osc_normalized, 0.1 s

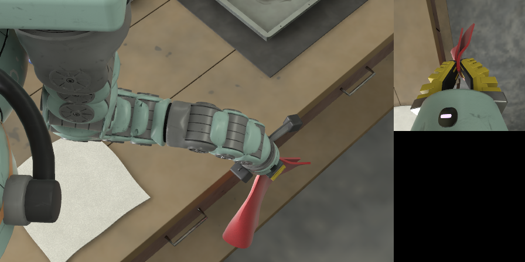R 511 123 129, 27 27 -92, 71 -71 0, 2. Camera 409 -477 1259, -3 51 -86, 100 4 -1

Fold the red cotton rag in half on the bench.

[0.000, 0.000, 0.000, 0.000, 0.000, 0.000, 0.93]
